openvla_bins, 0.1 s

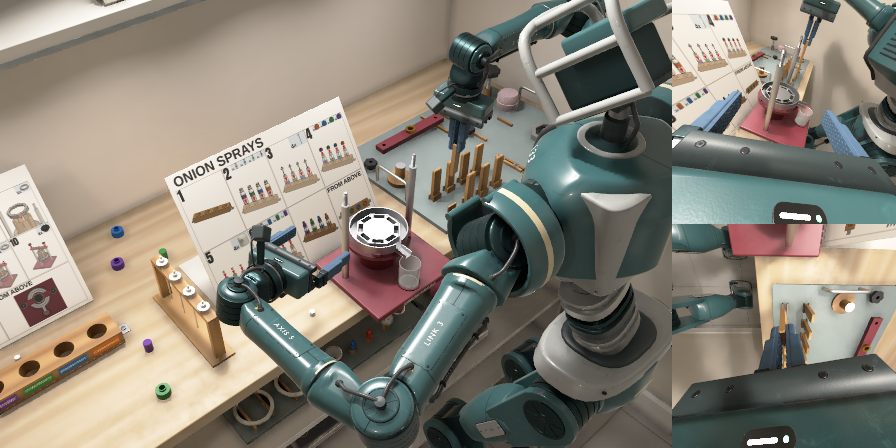R 248 -163 1429, 0 73 69, -81 -40 43, 7. L -35 39 1236, 58 -39 72, 81 37 -45, 109. Base. Camera 1057, -3 -74 -67

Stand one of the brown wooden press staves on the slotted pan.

122 129 116 129 119 119 12 128 128 128 128 128 128 252 128 128 128
